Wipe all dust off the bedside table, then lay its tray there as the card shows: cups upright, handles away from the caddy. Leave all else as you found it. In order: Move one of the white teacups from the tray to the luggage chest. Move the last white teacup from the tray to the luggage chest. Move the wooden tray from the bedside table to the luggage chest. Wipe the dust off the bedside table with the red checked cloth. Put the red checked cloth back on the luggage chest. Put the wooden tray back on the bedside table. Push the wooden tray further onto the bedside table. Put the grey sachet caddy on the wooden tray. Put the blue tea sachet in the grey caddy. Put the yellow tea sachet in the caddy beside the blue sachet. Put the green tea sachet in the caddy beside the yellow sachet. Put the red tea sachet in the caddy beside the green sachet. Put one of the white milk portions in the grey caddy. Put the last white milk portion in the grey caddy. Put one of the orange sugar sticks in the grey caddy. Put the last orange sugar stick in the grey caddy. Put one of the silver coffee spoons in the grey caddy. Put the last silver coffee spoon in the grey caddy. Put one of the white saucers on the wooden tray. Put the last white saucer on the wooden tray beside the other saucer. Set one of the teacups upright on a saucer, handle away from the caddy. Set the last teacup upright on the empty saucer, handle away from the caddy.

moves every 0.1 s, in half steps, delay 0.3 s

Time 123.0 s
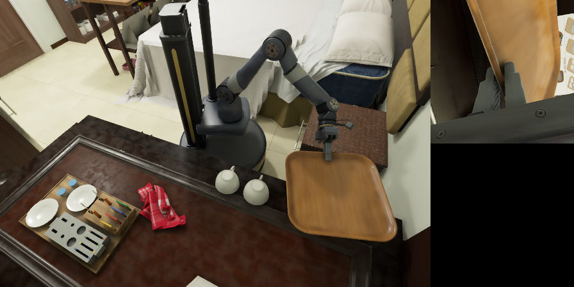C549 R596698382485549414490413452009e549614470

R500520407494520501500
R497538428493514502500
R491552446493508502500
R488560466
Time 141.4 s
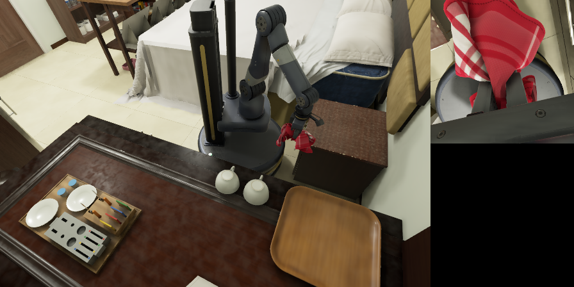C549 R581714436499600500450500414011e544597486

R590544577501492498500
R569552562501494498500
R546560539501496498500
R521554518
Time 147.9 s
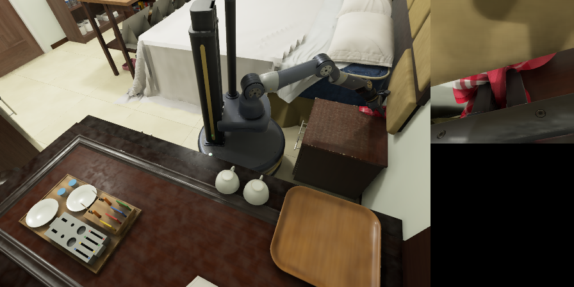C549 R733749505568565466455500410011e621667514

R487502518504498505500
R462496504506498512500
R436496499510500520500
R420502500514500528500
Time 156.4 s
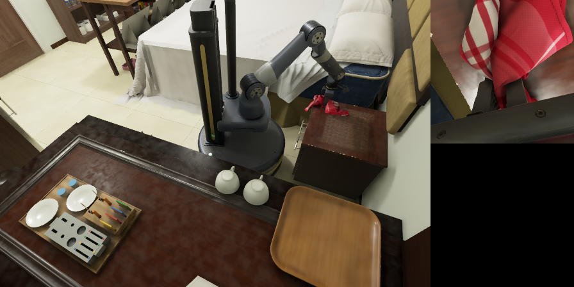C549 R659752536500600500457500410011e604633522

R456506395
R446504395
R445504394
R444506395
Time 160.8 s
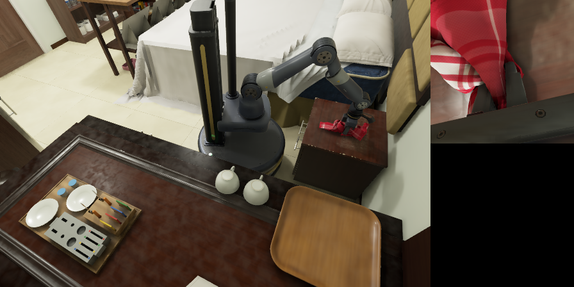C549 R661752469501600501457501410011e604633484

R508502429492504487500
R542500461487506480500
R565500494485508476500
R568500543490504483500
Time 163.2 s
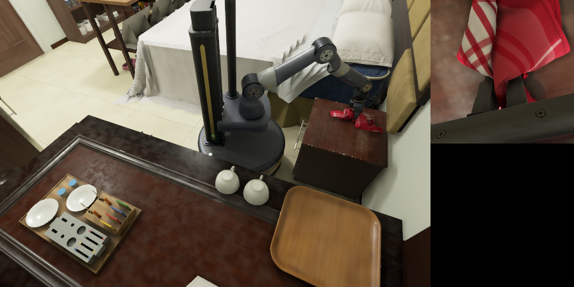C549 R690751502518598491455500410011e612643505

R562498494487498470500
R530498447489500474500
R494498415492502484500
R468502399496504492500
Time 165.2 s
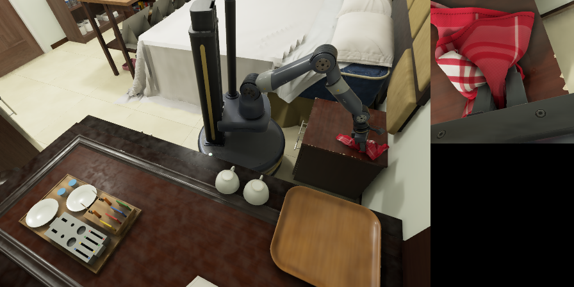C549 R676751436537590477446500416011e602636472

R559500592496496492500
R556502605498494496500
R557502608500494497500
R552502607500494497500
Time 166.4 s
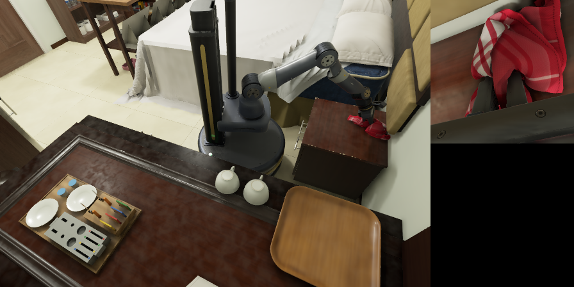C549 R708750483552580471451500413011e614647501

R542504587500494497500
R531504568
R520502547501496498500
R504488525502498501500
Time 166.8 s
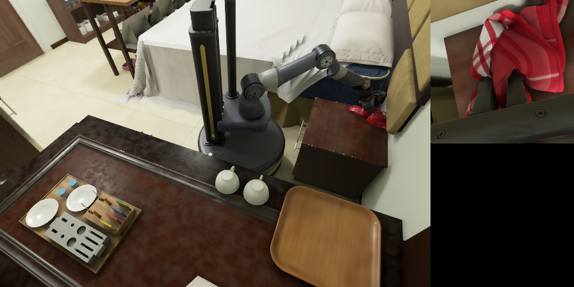C549 R718750504554579472455500411011e617655513

R487468510504500505500
R474440501506500509500
R466420495508500513500
R454410488508500516500
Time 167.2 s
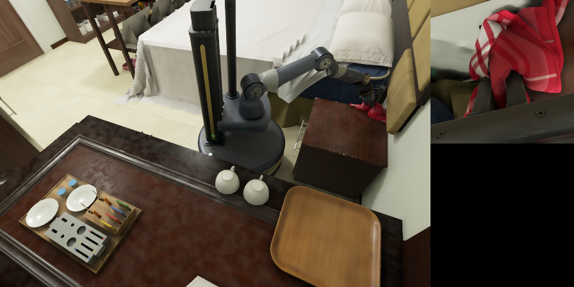C549 R722749514555579473457500410011e618660518

R442410481510500517500
R430416473508500516500
R424422468507500518500
R418428466507500518500
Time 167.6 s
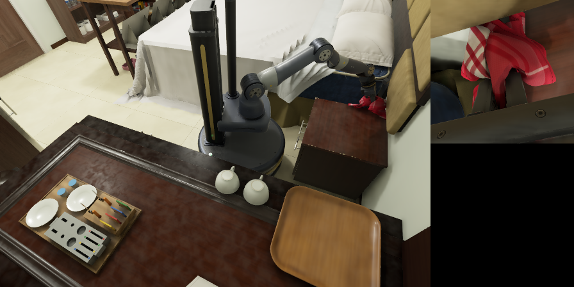C549 R715734513548585477457500410011e613645516

R415430464508500516500
R416432462508500516500
R418430456508500516500
R417428458508500516500
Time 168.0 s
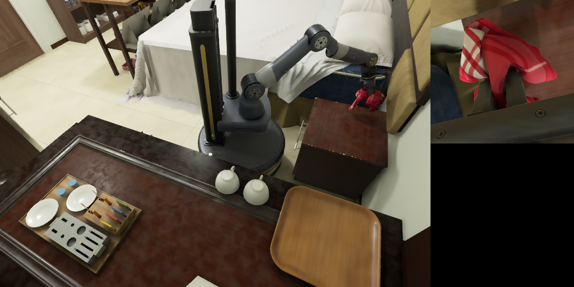C549 R699718507537591482457500410011e602627510

R416426459508500516500
R416428462508500516500
R419430464508500516500
R419428462507500518500
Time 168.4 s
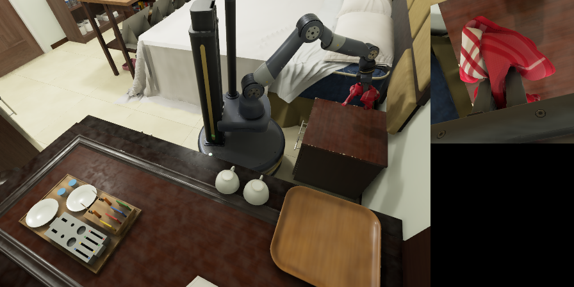C549 R682703498527595488457501410011e588614504

R416428459505500516500
R416430459506500515500
R416430459508500516500
R422436464506500515500
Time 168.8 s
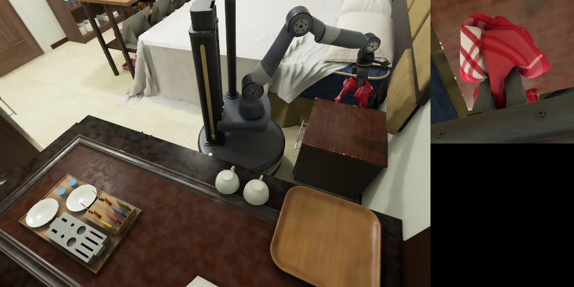C549 R662686489515599493457500410011e571603499

R431440468505500514500
R448456476504500511500
R465470484504500508500
R483486492
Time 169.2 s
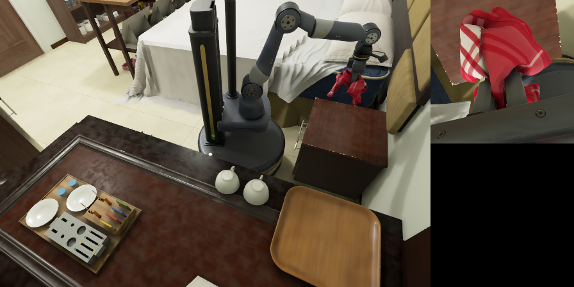C549 R645672481505600498457501410011e560599497

hold
hold
hold
hold
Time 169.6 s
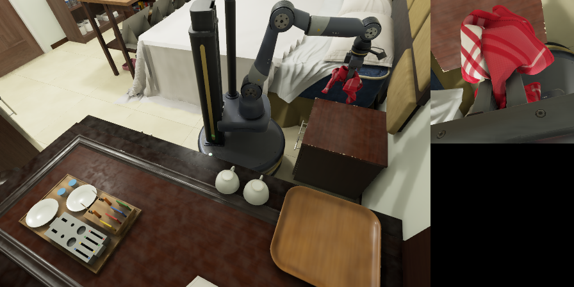C549 R639667478500600501457501410011e557598497

hold
hold
hold
hold
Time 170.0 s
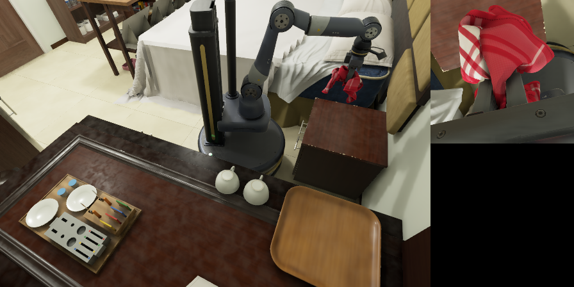C549 R639667478500600500457500410011e557598497

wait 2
R510510503497500498500
R525524506496500495500
R542540511496500492500
R555552514494500488500
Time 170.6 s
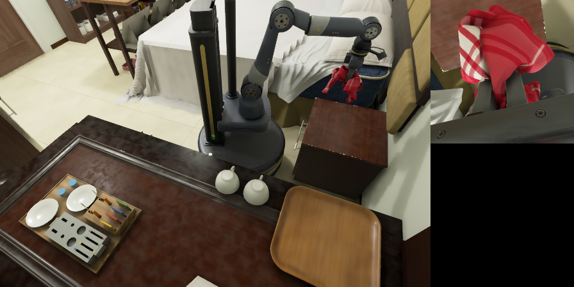C549 R639667478501600500457500410011e557598497

R567564518492500484500
R573570520492500481500
R577574520492500481500
R577574520492500481500
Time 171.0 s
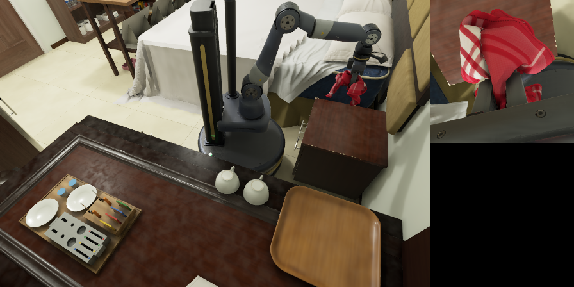C549 R649677480507600496456500410011e563600497

R580572520492500481500
R578566519492500481500
R577566520493500482500
R578568523492500481500
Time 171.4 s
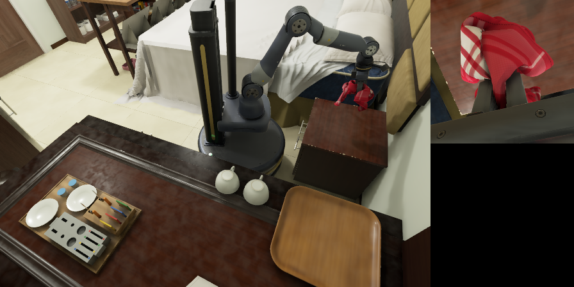C549 R666693485520598490456500410011e574605499

R577568520490500483500
R578568519490500483500
R578568519492500481500
R578568519492500481500
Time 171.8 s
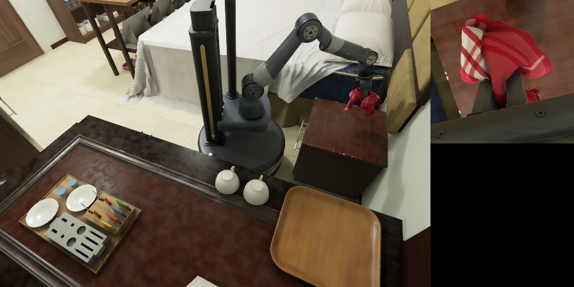C549 R685710491533593483456499410011e591616502

R580570517492500481500
R577570518492500481500
R569574514493500482500
R557580510494500485500
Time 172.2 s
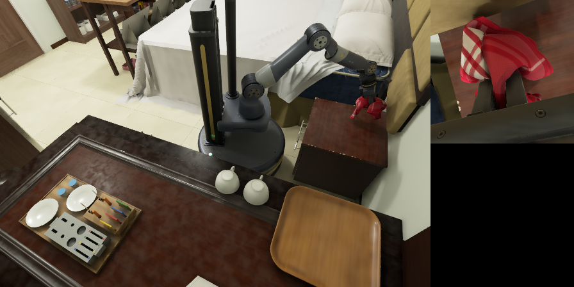C549 R700723494542588478455499411011e601626505

R542588504494500488500
R536586499494500488500
R552554494491498478500
R574518498486498472500
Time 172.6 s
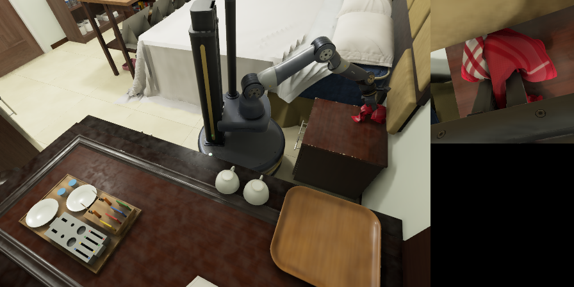C549 R714743497552581473455500411011e614647508

R578504526486498475500
R569504554492498481500
R556504569494498488500
R540504570498498493500
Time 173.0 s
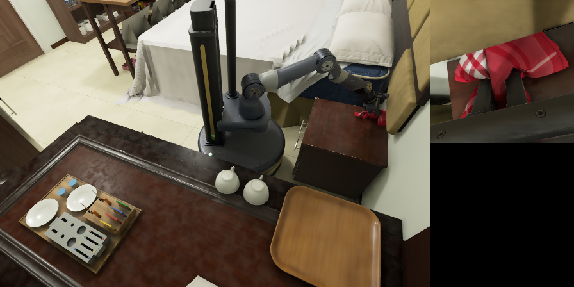C549 R726750498563571469455500410011e619659510

R528506559
R518506536498498499500
R502504504
R488500473502500501500
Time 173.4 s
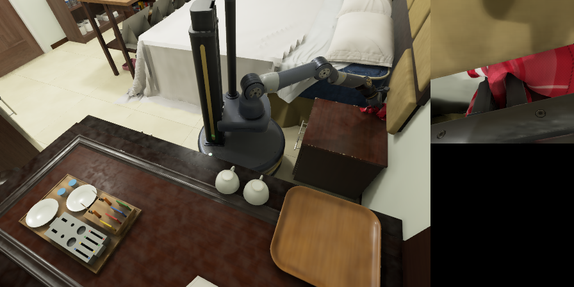C549 R737749512569565467457500410011e621674518

R472496444
R456500422501500506500
R434508421504500515500
R422508447509500524500
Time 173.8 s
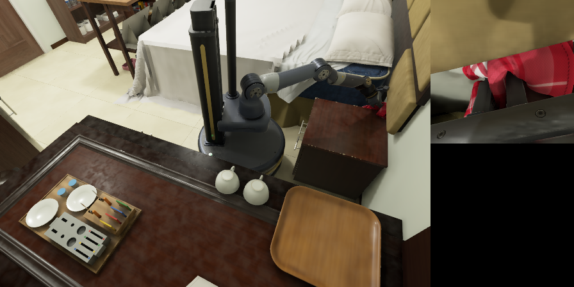C549 R737750513570564468458501409011e621676519

R414510471513502532500
R412510487515502536500
R411510496517500538500
R411510498517500538500
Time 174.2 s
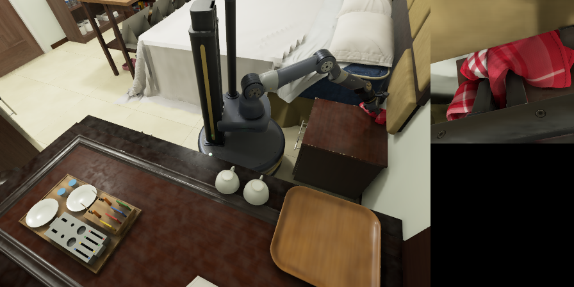C549 R724750499562573471458500409011e619660511

R410510500518500539500
R407508500518500539500
R407506500518500539500
R407504500518500539500
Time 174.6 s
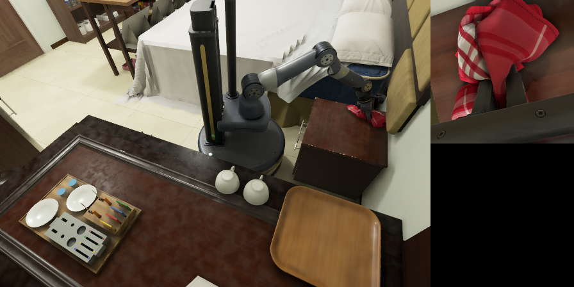C549 R706751498541589481457500410011e615648507

R406504502517498538500
R402502501516498535500
R396504499512500527500
R388504499508500516500
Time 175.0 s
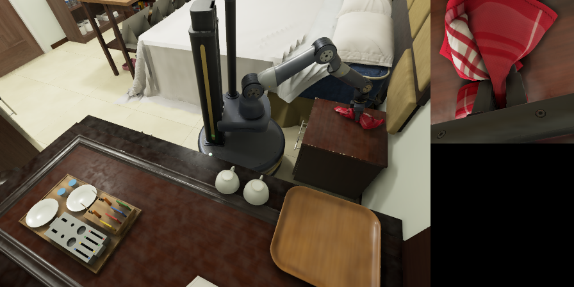C549 R687751498516598493457500410011e612642503

R384504501
R382506501
R384506505
R381506509
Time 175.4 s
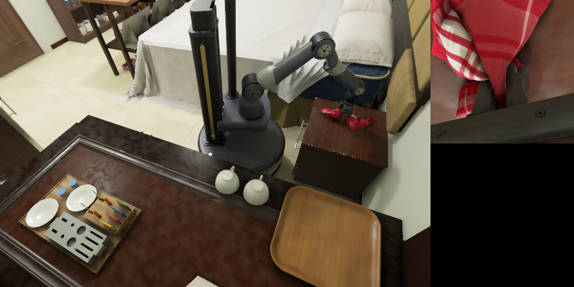C549 R665752498502600500457500410011e607634500

R386506519
R396506535
R440506563
R487506588
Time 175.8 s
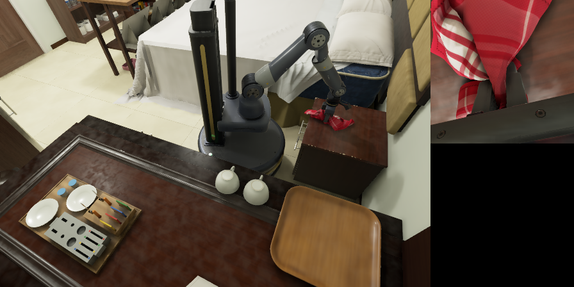C549 R641752499502600500457501410011e597622500

R523506602
R538504606
R542506597
R538506583
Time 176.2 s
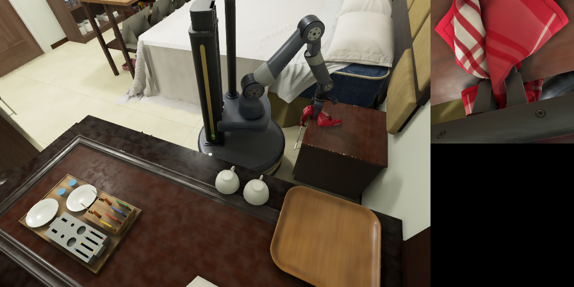C549 R632752513501600499457500410011e593618508

R529506562
R519506542
R510506523
hold
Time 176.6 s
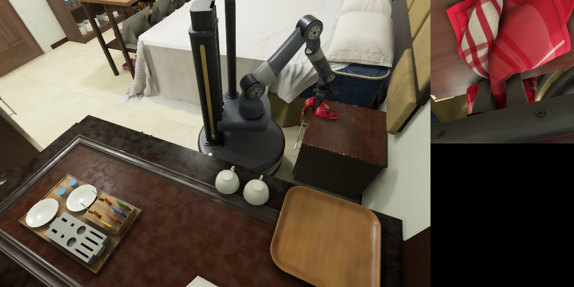C549 R640752532500600499457500410011e595622519

hold
hold
hold
hold
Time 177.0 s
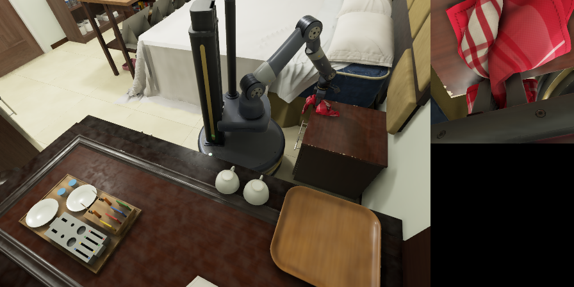C549 R642752536501600500457500410011e596624522

hold
hold
R491506488
R480506473
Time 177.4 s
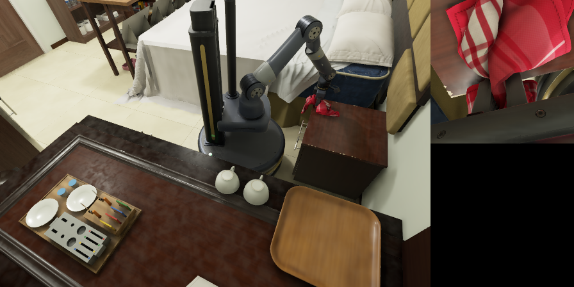C549 R642752536501600500457500410011e596623522

R466504452
R456504435
R450504420
R448506409
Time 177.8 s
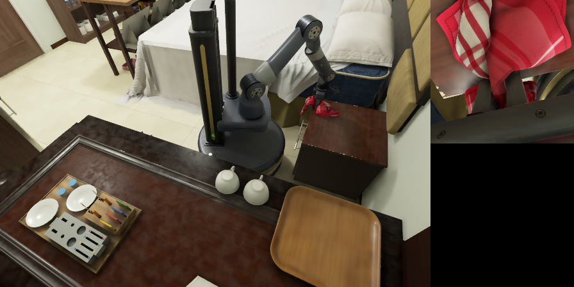C549 R640752532501600500457501410011e596622521

R449506402
R450506403
R452506401
R452506401
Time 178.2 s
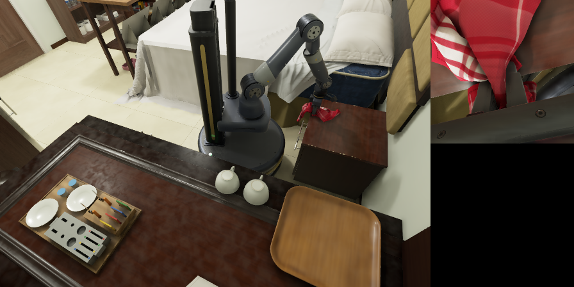C549 R631752515501600501457501410011e593618511

R450506403
R452506404
R454506405
R454504408
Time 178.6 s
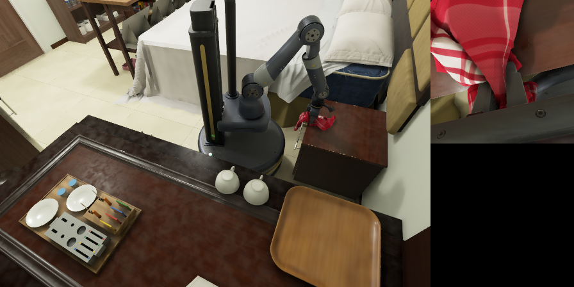C549 R621752494501600501457501410011e590615498

R457504418
R461504428
R471502446
R479500462
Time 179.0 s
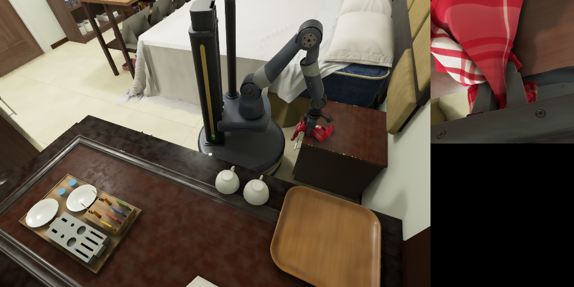C549 R612752474501600501457501410011e585614485

R481488478
R480470490
R478444496
R477422498
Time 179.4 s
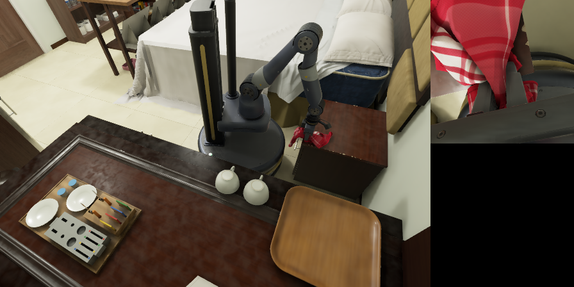C549 R606751464501600500457501410011e581613477

R484404501
R495398506
R519398512
R540404517
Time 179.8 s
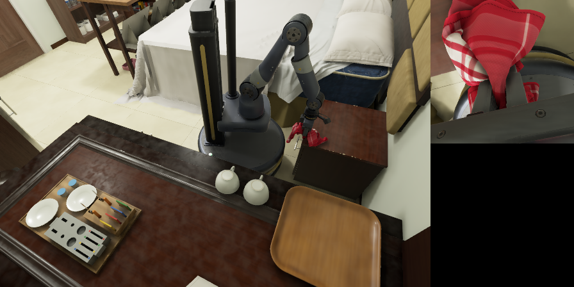C549 R602738463501600500457500410011e570606481

R553408520
R557408520
R557412520
R558412523
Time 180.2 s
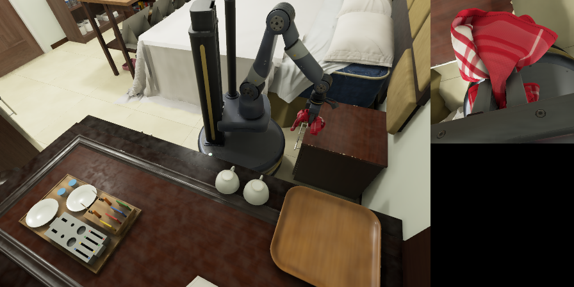C549 R607716466500600500457500410011e555598491

R558414523
R558416523
R560414523
R563414522
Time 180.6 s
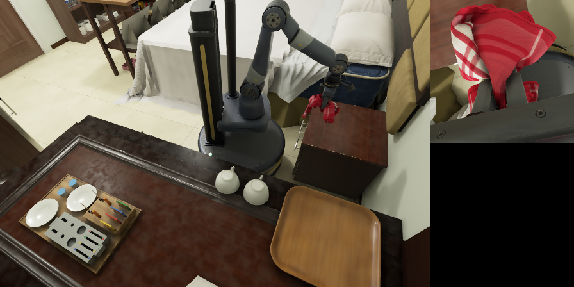C549 R619697471500600500457500410011e550596496

R556422519
R545430516
R533444512
R523464510
